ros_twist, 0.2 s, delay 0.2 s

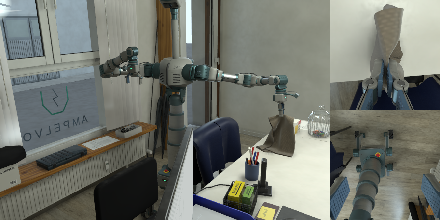R 361 -130 1174, 0 0 -100, 0 -100 0, 96. L 72 794 983, 12 12 -99, 97 -22 9, 4. Base. Camera 1949 1033 1539, -83 -48 -27, -49 87 -4

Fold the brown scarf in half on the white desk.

right_twist: {linear: {x: 0.000, y: 0.000, z: 0.000}, angular: {x: 0.00, y: 0.00, z: 0.00}}
right_gripper: {position: 0.096}
left_twist: {linear: {x: 0.182, y: 0.002, z: 0.112}, angular: {x: 0.07, y: 0.08, z: -0.28}}
left_gripper: {position: 0.000}
cmd_vel: {linear: {x: 0.000, y: 0.000}, angular: {z: 0.00}}
